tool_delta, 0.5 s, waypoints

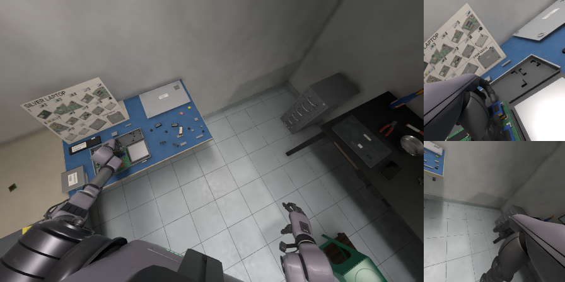R 335 733 -96, 0 100 0, 32 0 95, 96, tips 15 -12 123, 26 105 124, 5 106 125, -16 106 122, -40 102 103. L -596 877 289, -3 100 3, 52 4 -85, 14, tips 15 -25 109, 22 -64 110, 5 -45 64, -12 -43 57, -28 -40 52. Base. Head 19 69. Camera 1709, 0 93 36, 100 0 0

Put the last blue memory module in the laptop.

R500500500 L500501516501500497486t501497499i500506497m500500500r500500500l500501501
